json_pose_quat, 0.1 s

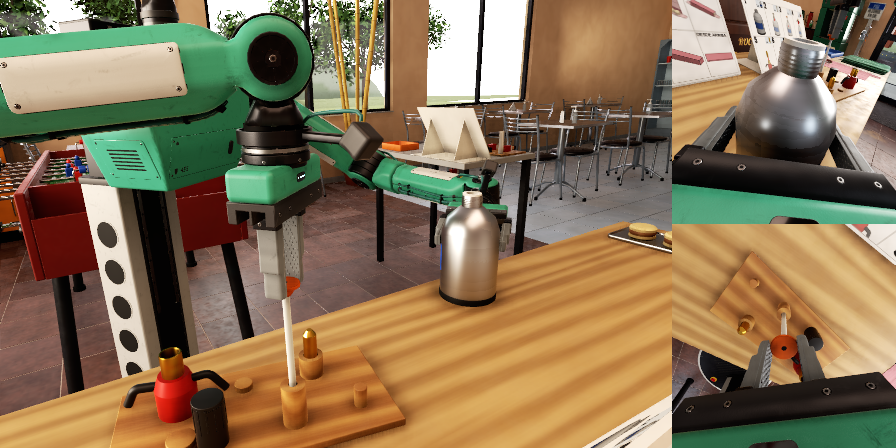R 564 -411 189, -1 0 -100, 8 -100 0, 31. L 700 -2 107, 1 -99 -15, -100 -1 0, 99. Camera 782 -759 370, -39 87 -29, 92 40 -4
{"right": {"position": [0.564, -0.411, 0.189], "rotation": [0.001, -0.999, -0.041, 0.006], "gripper": 0.031}, "left": {"position": [0.700, -0.002, 0.107], "rotation": [0.461, 0.539, -0.533, 0.462], "gripper": 0.099}}

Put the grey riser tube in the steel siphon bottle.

{"right": {"position": [0.565, -0.411, 0.203], "rotation": [0.000, -0.999, -0.041, 0.005], "gripper": 0.027}, "left": {"rotation": [0.461, 0.539, -0.533, 0.461], "gripper": 0.089}}
